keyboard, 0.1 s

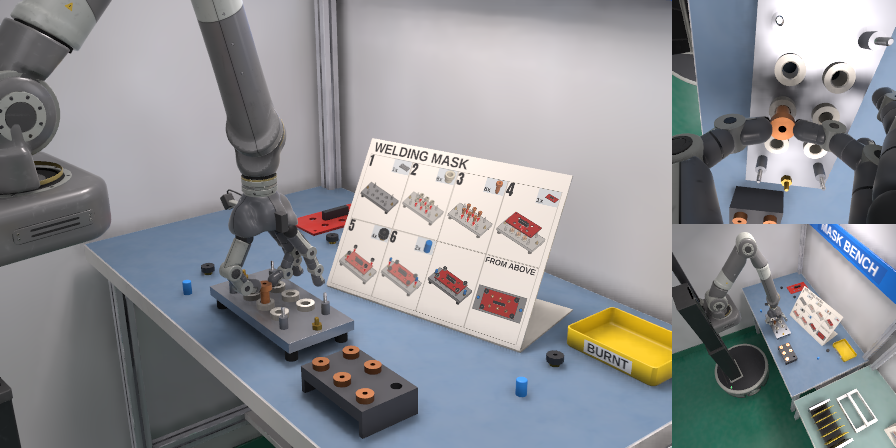R -142 607 1294, -1 100 0, 75 1 66, 19, tips 0 -23 157, 30 95 176, 0 19 159, -30 95 176. Base. Camera 685, -1 36 93, 100 3 0

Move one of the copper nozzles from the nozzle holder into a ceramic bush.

> f6 x15
